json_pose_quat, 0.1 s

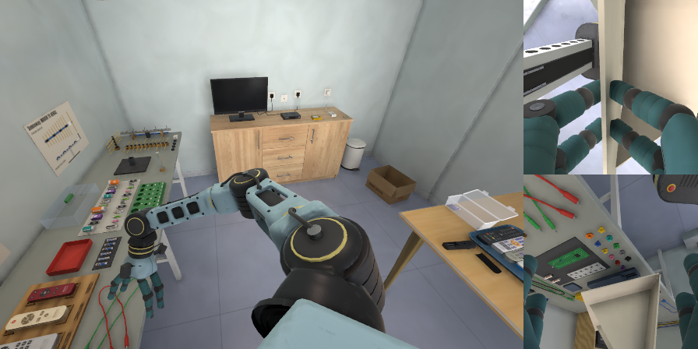R 516 -193 1032, -4 50 -87, -100 -8 0, 112, tips 19 -66 131, 19 66 131, -19 66 131, -19 -66 131. L 443 210 1171, -37 -3 -93, 93 5 -37, 0, tips 19 4 130, 19 -8 131, -19 -8 131, -19 5 130. Base. Head -66 36. Camera 93 -79 1648, 33 -74 -58, -91 -41 0
{"right": {"position": [0.516, -0.193, 1.032], "rotation": [0.174, -0.710, 0.655, 0.191], "gripper": 0.112, "thumb": [0.019, -0.066, 0.131], "index": [0.019, 0.066, 0.131], "middle": [-0.019, 0.066, 0.131], "ring": [-0.019, -0.066, 0.131]}, "left": {"position": [0.443, 0.210, 1.171], "rotation": [0.127, -0.675, -0.713, 0.138], "gripper": 0.000, "thumb": [0.019, 0.004, 0.130], "index": [0.019, -0.008, 0.131], "middle": [-0.019, -0.008, 0.131], "ring": [-0.019, 0.005, 0.130]}, "base": [0.000, 0.000, 0.000], "head": [-1.148, 0.620]}

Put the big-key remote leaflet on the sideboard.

{"right": {"position": [0.516, -0.192, 1.032]}, "left": {"position": [0.443, 0.211, 1.172], "thumb": [0.019, -0.013, 0.121], "index": [0.019, 0.022, 0.111], "middle": [-0.019, 0.023, 0.110], "ring": [-0.019, -0.019, 0.115]}, "base": [0.037, -0.045, -0.125]}
